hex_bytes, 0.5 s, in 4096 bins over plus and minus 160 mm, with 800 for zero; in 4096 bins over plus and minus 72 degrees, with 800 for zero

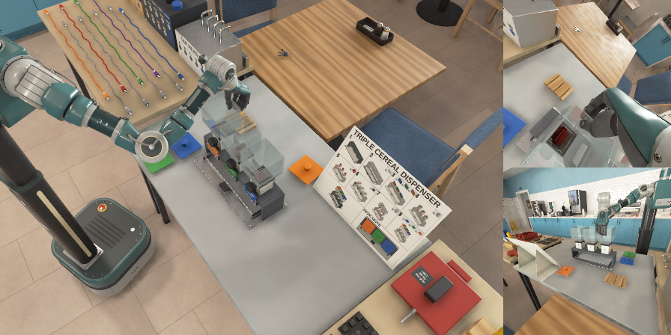R -71 1041 1016, -19 97 -16, 67 24 70, 0, tips 16 41 125, 21 56 126, 4 54 125, -12 50 122, -28 52 110. Base. Camera 1320, 0 82 58, 100 0 0

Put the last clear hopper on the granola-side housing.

80481E87C800800800FFF800800800800800800800800800800800800800800800800800800
